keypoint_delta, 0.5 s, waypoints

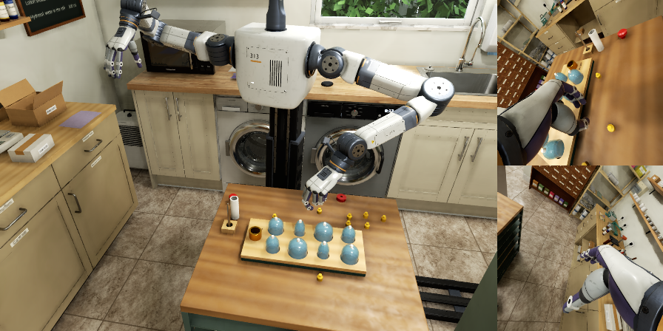R -427 384 1196, 0 100 0, -42 0 -91, 96, tips 15 -12 123, 21 106 124, 4 106 125, -13 107 122, -28 104 102. L 203 739 881, 0 100 -1, 89 0 45, 27, tips 15 -25 124, 24 -67 125, 6 -67 125, -10 -40 66, -21 -39 59. Base. Camera 818, -1 55 83, 100 2 0

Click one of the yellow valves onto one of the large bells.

R500500500499500499499500499t500500500 L530535540498500493501500508t501498500i500500500m500500500r500500500l500500500 B500500500
